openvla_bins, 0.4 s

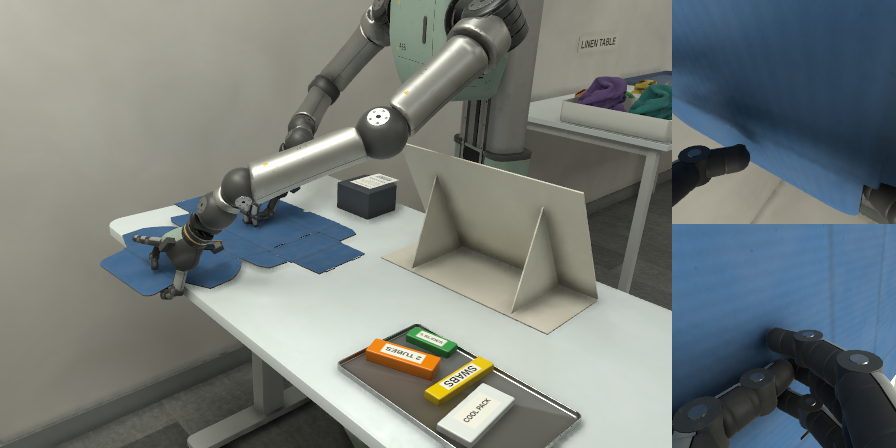R -213 -13 1566, -51 85 -13, -54 -44 -72, 0, tips 0 -2 143, 23 -2 145, 0 9 150, -23 -2 145. L -378 117 1303, -64 61 46, 42 78 -46, 40, tips 0 30 129, 23 -99 132, 0 -28 130, -23 -101 131. Base. Camera 1361, 2 -92 -38

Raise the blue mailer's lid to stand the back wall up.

128 128 128 128 128 128 1 128 128 128 128 128 128 128 128 128 128 128 128 127 129 128 128 128 128 81 128 128 128 128 128 128 128 128 128 128 128 128 128 128 128
